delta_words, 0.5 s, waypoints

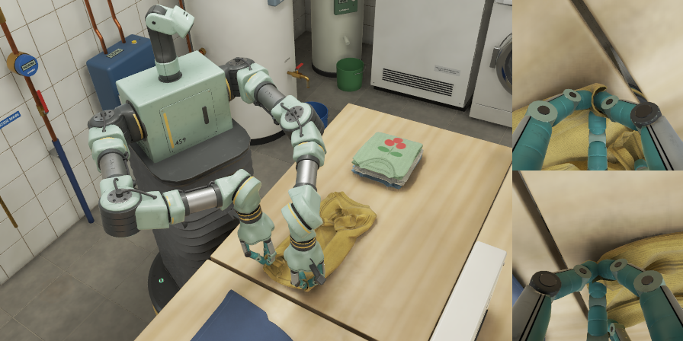R -75 1056 860, 15 98 -10, 96 -13 24, 0, tips 0 -7 147, 8 4 148, -8 4 148. L 23 1058 778, -1 100 -1, -64 -1 -77, 4, tips 0 5 147, 8 -8 148, -12 -7 145. Base. Camera 1900, -6 65 75, 100 9 0

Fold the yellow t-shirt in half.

R right 9 up 32 away 8 tipnear 5 tipleft 2 open 2t500513493i483491490m518489488 L right 7 up 33 away 9 tipnear 3 tipleft 4 close 4t500487493i484512490m510506494 B500500500
